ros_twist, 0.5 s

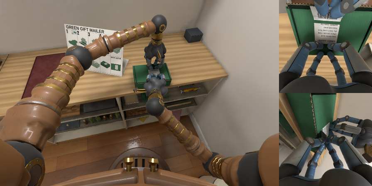R 598 -95 105, 91 -12 -41, 24 -64 73, 10, tips 0 -14 180, 17 0 179, 0 16 180, -16 0 179. L 721 -82 95, 0 0 -100, -82 57 0, 28, tips 0 24 179, 24 0 179, -1 -24 179, -23 0 179. Base. Head 1 57. Camera 102 1 704, 54 1 -84, 2 -100 0

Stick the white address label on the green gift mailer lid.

right_twist: {linear: {x: 0.001, y: 0.001, z: -0.006}, angular: {x: 0.00, y: 0.00, z: 0.00}}
right_gripper: {position: 0.000}
right_thumb: {thumb_x: 0.000, thumb_y: 0.003, thumb_z: -0.002}
right_index: {index_x: -0.007, index_y: 0.001, index_z: -0.003}
right_middle: {middle_x: 0.000, middle_y: -0.005, middle_z: -0.003}
right_ring: {ring_x: 0.012, ring_y: 0.000, ring_z: -0.003}
left_twist: {linear: {x: 0.000, y: 0.000, z: 0.000}, angular: {x: 0.00, y: 0.00, z: 0.00}}
left_gripper: {position: 0.039}
left_thumb: {thumb_x: 0.000, thumb_y: 0.000, thumb_z: 0.000}
left_index: {index_x: 0.000, index_y: 0.000, index_z: 0.000}
left_middle: {middle_x: 0.004, middle_y: -0.001, middle_z: 0.001}
left_ring: {ring_x: -0.003, ring_y: 0.002, ring_z: 0.001}
cmd_vel: {linear: {x: 0.000, y: 0.000}, angular: {z: 0.000}}
head: {pan: 0.00, tilt: 0.00}
